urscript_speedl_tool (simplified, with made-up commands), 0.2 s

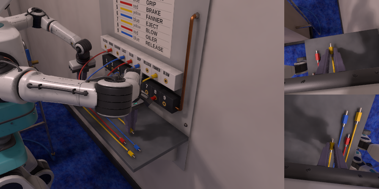R -45 652 779, -6 99 8, -80 0 -60, 14. L -336 647 1169, -22 93 30, 80 0 60, 14. Camera 687, 0 53 85, 100 -1 0

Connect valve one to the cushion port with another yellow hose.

right: speedl(in_tool([0.000, 0.013, -0.110, -0.01, -0.22, 0.01]), a=5)
right: rq_move(255)
left: speedl(in_tool([0.036, -0.004, -0.130, 0.00, 0.00, 0.00]), a=5)
left: rq_move(255)
